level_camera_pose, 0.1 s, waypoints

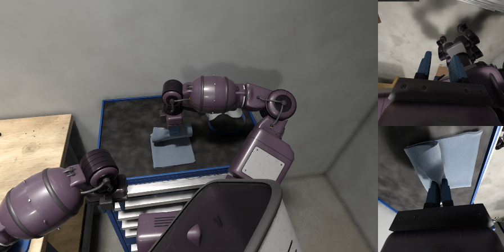R -39 702 659, 0 100 -1, 20 -1 -98, 8. L -194 667 337, 0 100 0, 98 1 18, 40. Camera 805, 2 72 69, 100 -3 0
R490676415500600499520499402008 L452667334500600500598501518040

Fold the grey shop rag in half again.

R492687406499600498519499402007 L452667334500600501598500517040
